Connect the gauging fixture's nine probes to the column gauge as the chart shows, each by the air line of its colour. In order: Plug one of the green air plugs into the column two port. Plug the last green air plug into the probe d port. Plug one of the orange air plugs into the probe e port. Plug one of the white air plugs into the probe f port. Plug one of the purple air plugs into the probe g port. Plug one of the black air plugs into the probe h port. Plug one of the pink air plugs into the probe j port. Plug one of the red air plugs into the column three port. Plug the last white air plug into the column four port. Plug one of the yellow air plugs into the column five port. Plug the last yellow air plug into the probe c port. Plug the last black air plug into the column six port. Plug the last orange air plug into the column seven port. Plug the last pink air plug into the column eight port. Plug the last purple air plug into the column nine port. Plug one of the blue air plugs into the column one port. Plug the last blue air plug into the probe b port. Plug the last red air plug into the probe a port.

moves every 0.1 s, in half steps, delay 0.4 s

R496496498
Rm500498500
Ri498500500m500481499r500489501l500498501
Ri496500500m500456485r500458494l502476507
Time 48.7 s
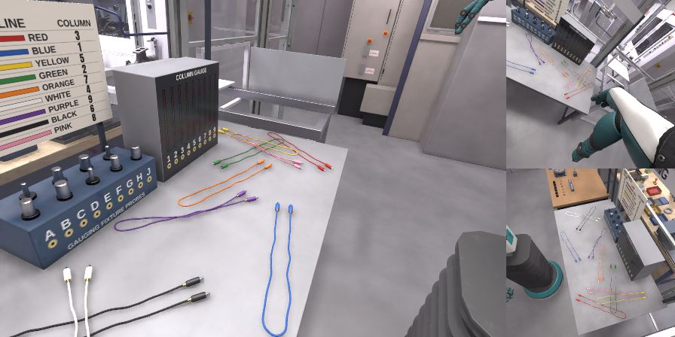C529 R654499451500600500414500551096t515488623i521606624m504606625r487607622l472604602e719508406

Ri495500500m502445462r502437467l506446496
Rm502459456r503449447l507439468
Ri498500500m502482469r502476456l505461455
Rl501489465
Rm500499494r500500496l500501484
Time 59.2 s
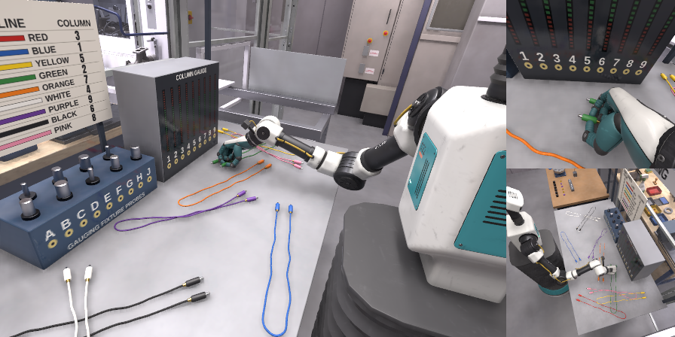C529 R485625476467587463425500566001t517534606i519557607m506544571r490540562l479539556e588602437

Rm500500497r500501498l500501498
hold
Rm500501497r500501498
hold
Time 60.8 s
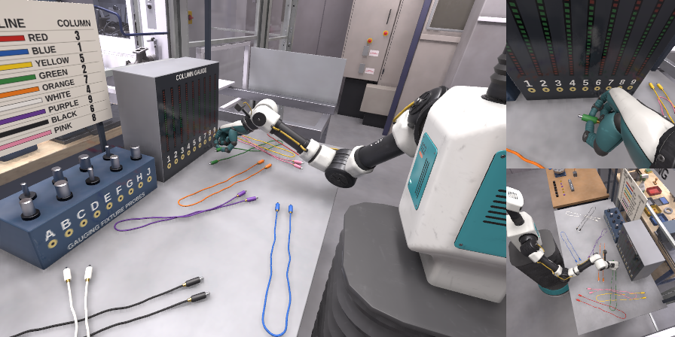C529 R479611475463587467434500575002t517534606i518557608m507545563r490542556l478542551e580600437

R464490468500544500500t501510495i502490495
R467494465500544500500t501511494i501490494
R470498462500542500500
R475502460502542501500i502490494
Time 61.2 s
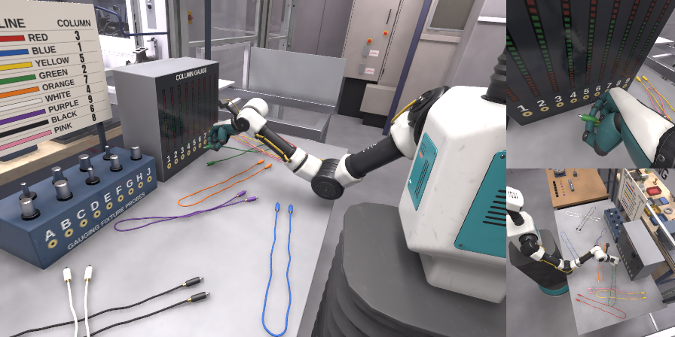C529 R471608471454586478458500591001t517534606i519557607m507545563r490543556l478542551e568603424

R479504461502542501500t501510495
R482508460502544501500
R486512462500544500500t501508496i501492496
R489514463500544500500t501507497i501493497
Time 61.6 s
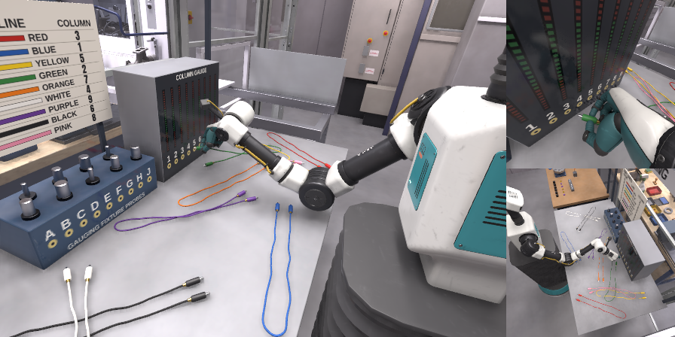C529 R464607465450586492486501599001t517534606i518556607m507545563r490543556l478542551e556603410

R491516468502542501500t501504498i501496498
R492518471501540503500
R488524476499532502500
R485526483500522500500i501495497
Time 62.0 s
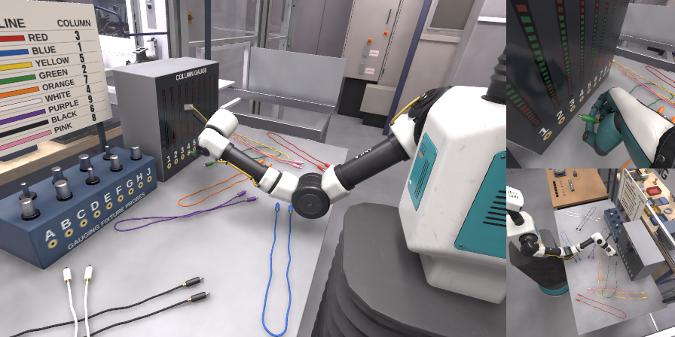C529 R460610459449586508515500599001t517534606i519556608m507545563r490543556l478542551e548601398

R484520491
R487510499
R495502502
R500498500
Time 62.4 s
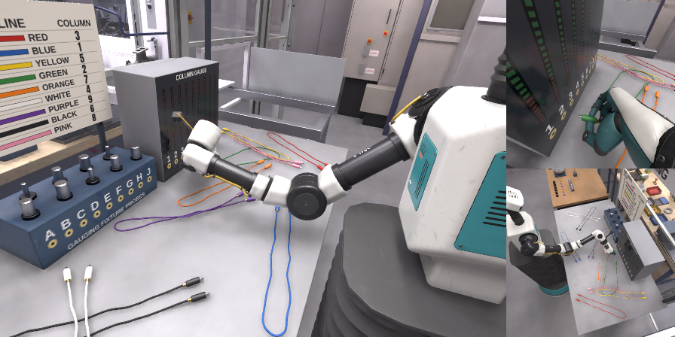C529 R458614454452585520539500592001t517534606i519557608m507545563r490543556l478542551e543597391

hold
hold
hold
hold
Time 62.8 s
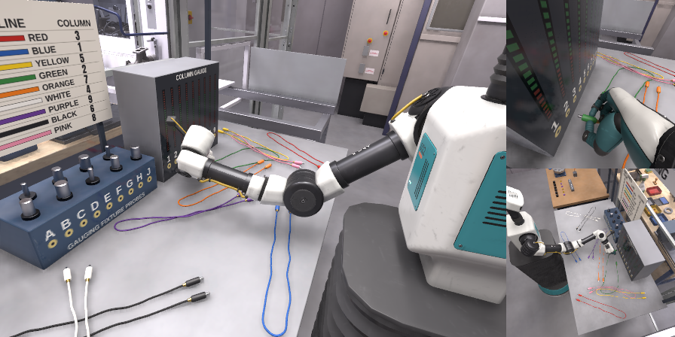C529 R456617454453586522541500591001t518534606i519557608m507545563r490543556l478542551e541595391

hold
hold
hold
hold
hold
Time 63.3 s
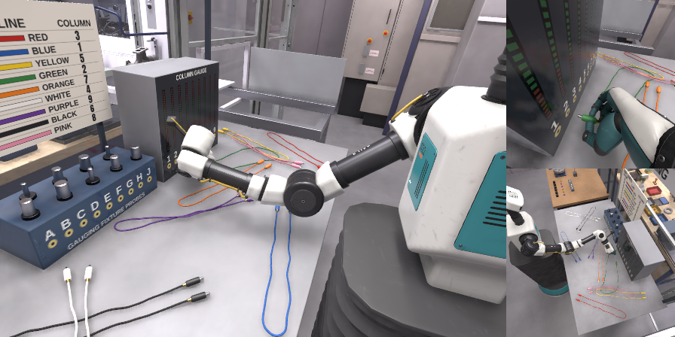C529 R456617454453586521541500591001t518534606i519557608m507545563r490543556l478542551e541595391

R487500505
R475504514
R473502513
R485500505
R491496501
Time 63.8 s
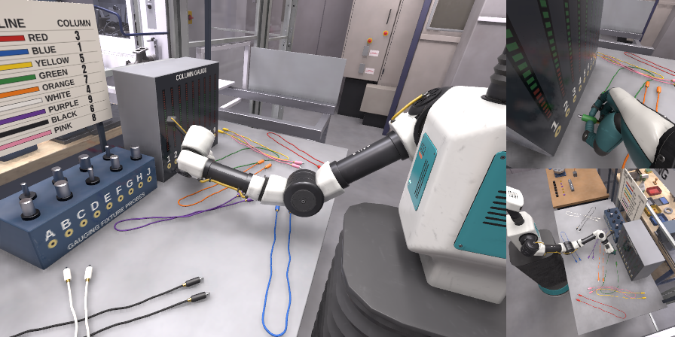C529 R456617454453586521541500591001t518534606i519557608m507545563r490543556l478542551e541595391

R494494500
R493492501
R494494500
R494492498
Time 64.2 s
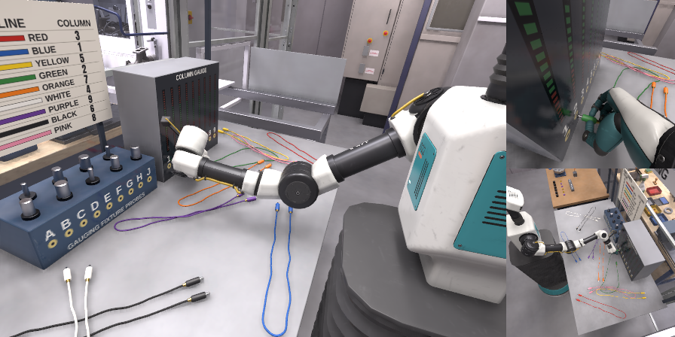C529 R451619457453586521541500591001t518534606i519557608m507545563r490543556l478542551e538590394

R495492496t501505498i501494497
Rt501506498i501493496
Rt501507497i502491495
Rt501509496i502490494
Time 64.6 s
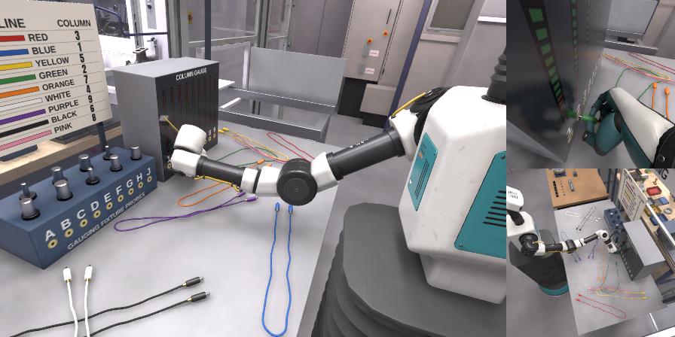C529 R450618457453586521541500591001t517534606i519557608m507545563r490543556l478542551e537589394

Rt501510495
Ri502489493
R498492495t503515492i504484490
R495490496t503517490i504483488
